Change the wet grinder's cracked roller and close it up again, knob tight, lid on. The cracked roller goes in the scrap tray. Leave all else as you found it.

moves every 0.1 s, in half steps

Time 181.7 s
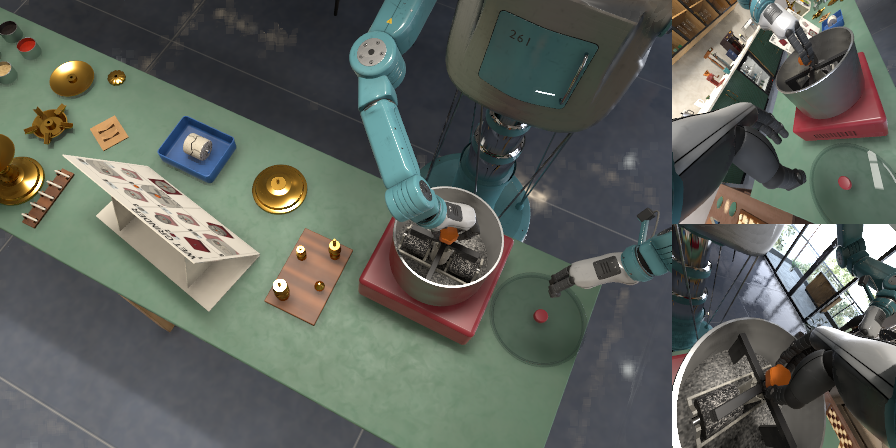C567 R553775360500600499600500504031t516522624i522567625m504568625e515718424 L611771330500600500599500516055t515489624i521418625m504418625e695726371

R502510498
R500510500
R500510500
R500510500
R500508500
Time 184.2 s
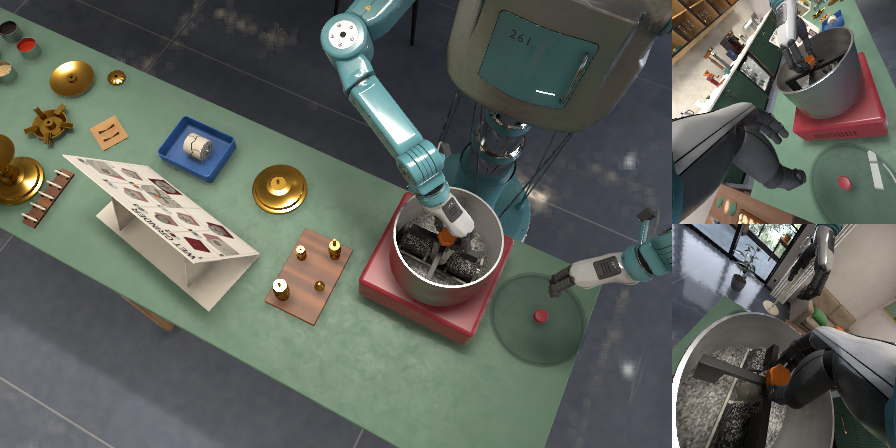C567 R554779360499600499568500426031t516522624i522567625m504568625e500719437 L611771330500600500599500516055t515489624i521418625m504418625e695726371

R498502500500540500500
R498502500500540500500e497502505
R500504500500540500500
R500504500500538500500
R500504500500538500500
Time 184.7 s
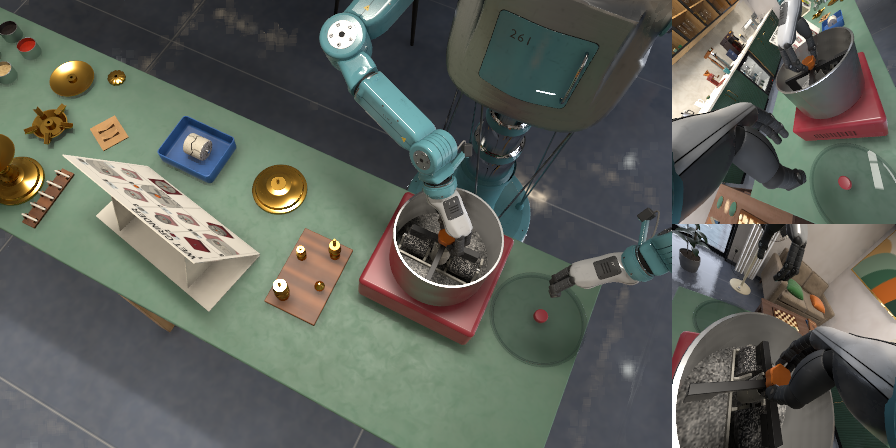C567 R554779360499600500538500408031t515522624i522567625m504568625e500721438 L611771330500600500599500516055t515489624i521418625m504418625e695726371

R500504500500540500500
R498504500500540500500
R498502500500540500500
R498502500500540500500i498474490m501489497
R500502500500538500500e516512489
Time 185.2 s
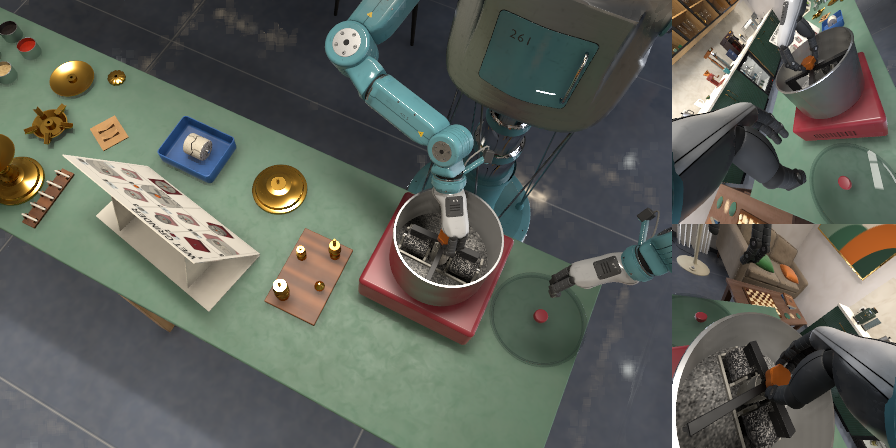C567 R554779359500600499504499400031t515522624i522567625m504568625e503725438 L611771330500600500599500516055t515489624i521418625m504418625e695726371

R498502500500538500500
R500502500502540500500
R500502500502540500500
R500504500500538502500
R500502502500538502500
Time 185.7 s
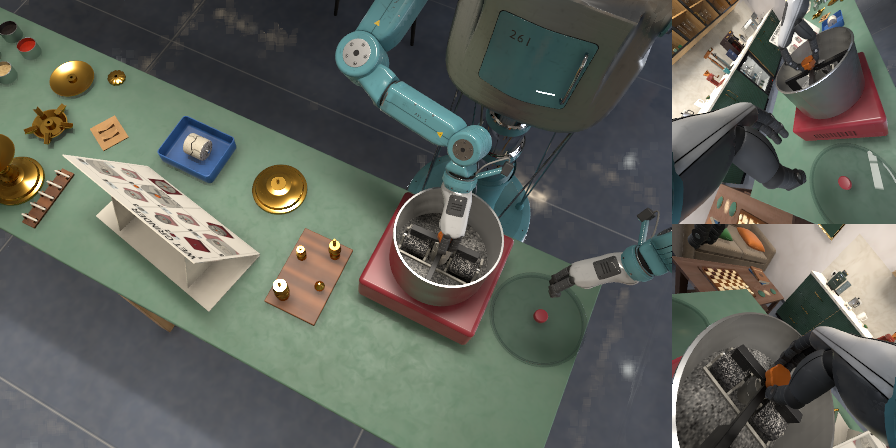C567 R553779359499600500470499405031t515522624i522567625m505569625e508729435 L611771330500600500599500516055t515489624i521418625m504418625e695726370

R500502502500538500500
R500502500502540500500e530506483
R500502500502540500500
R500502500500538500500
R500502502500538500500
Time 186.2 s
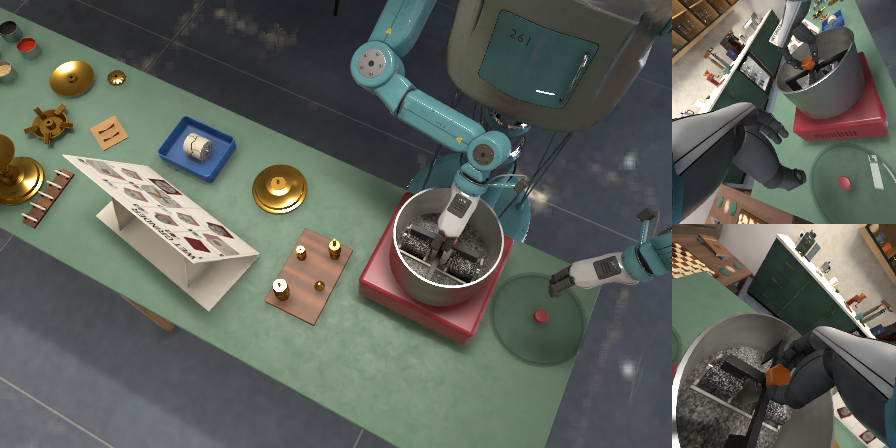C567 R553779359499600500439500421031t515522624i522567625m505569626e516731431 L611771330500600500599500516055t515489624i521418625m504418625e695726371

R500502502500538500500
R500504500502538500500
R500502502502538500500
R500502502500538500500
R500504502500540500500e534500484
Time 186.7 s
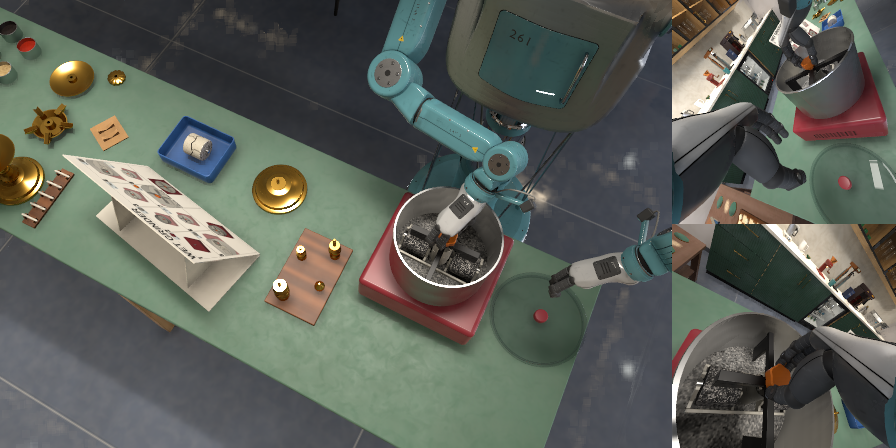C567 R553779359499600500416500446031t515522624i522567625m505569626e525733427 L611771330500600500599500516055t515489624i521418625m504418625e695726371

R500502502500540500500
R500504500502538500500t506537486m500488496e533490480
R500504500502538500500e531484480
R500502500500538500500e529480479
R500502500500538500500e526480481
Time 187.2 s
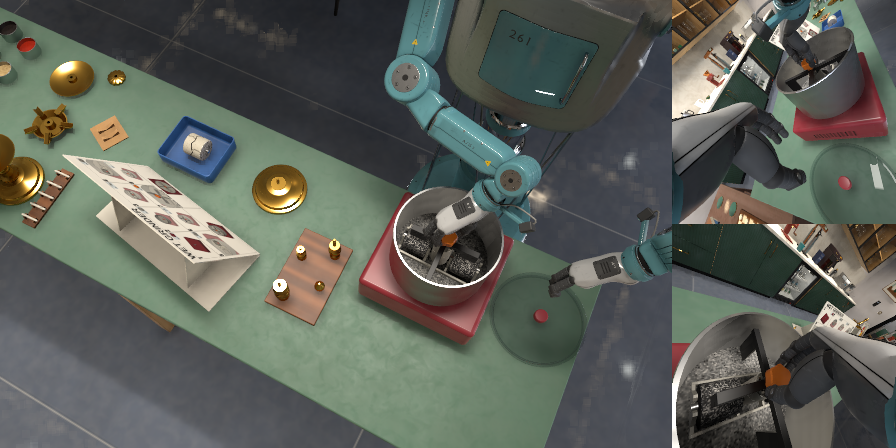C567 R553779359499600500402499479031t516522624i522567625m505569626e533730422 L611771330500600500599500516055t515489624i521418625m504418625e695726371

R502502500500530498500
R502502500500522498500e516488489
R502502500500512500500
hold
hold
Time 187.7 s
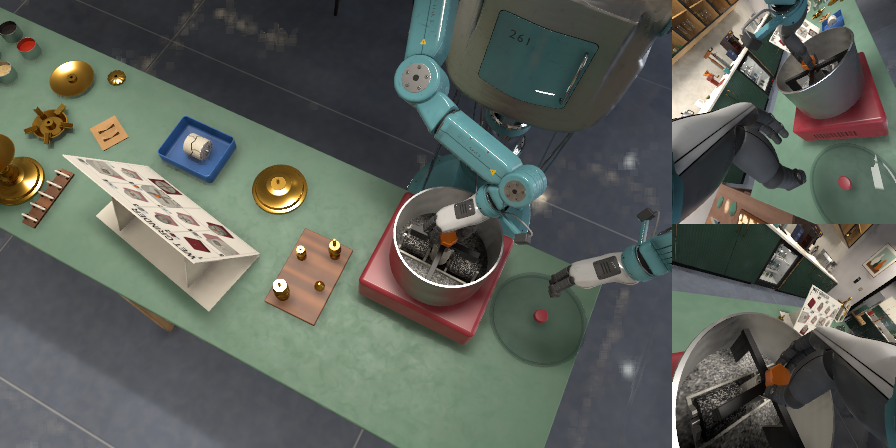C567 R553779359499600500400499496031t516522624i522567625m505569626e537727419 L611771330500600500599500516055t515489624i521418625m504418625e695726371

hold
Rt502520495i498486496m500494498
Rt500501500i500499500m500499500
Rt500499500i500501500m500501500
Rt500499500i501501500m500502500
Rt500499500i500501500m500502500
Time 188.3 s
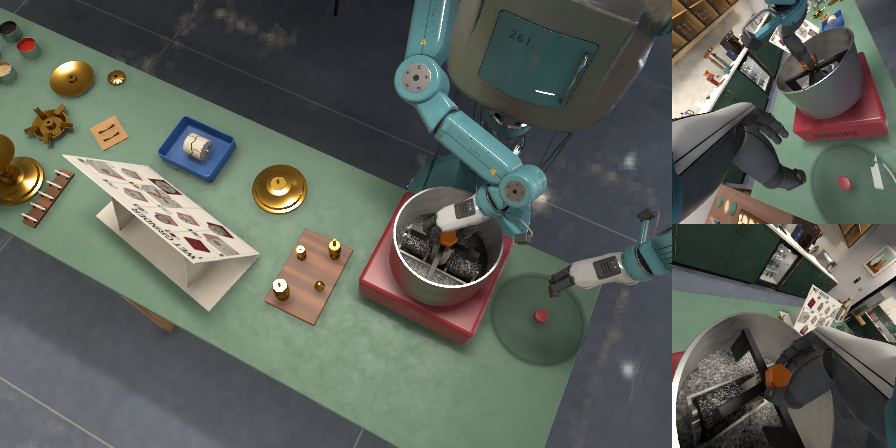C567 R553779359499600500400499496036t516520625i522570626m505571626e537727419 L611771330500600500599500516055t515489624i521418625m504418625e695726371

Rt500498500i500502500m500502500
R500502500t500493500i499508500m500508500
Rt499490500i499514499m500511500
Rt499493499i499511499
Rt499497500i500505500
Rm500501499
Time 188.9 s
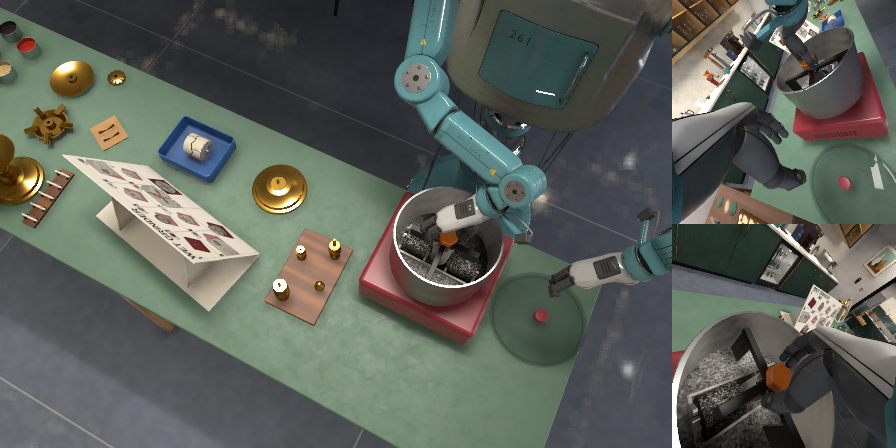C567 R553779359499600500400499496057t515511624i521583626m504582626e537728419 L611771330500600500599500516055t515489624i521418625m504418625e695726371

Ri500499500
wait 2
R500500500500490500500e486490499
R500500500500478500500e473486501
R500500500500464498500
R502500500500452498500
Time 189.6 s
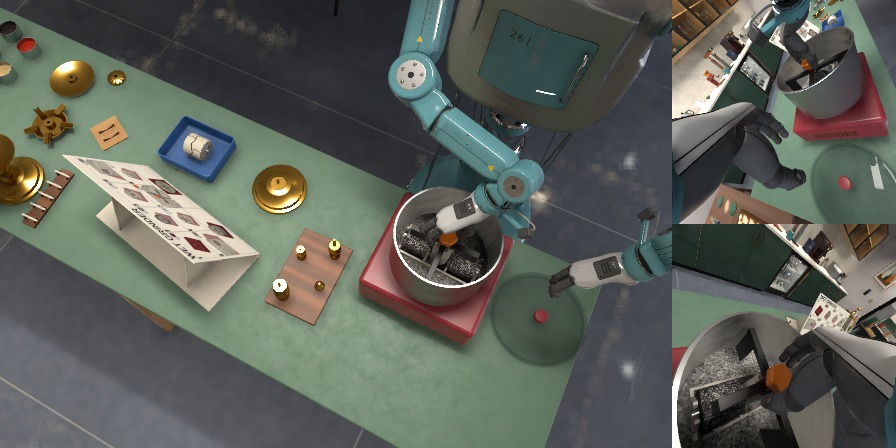C567 R553779359500600500402500481056t515511625i521582625m504582625e532726420 L611771330500600500599500516055t515489624i521418625m504418625e695726371

R502498500500438500500
R502498500500426500500
R500500500500420500500
R500500502500420500500
R502500502500422500500
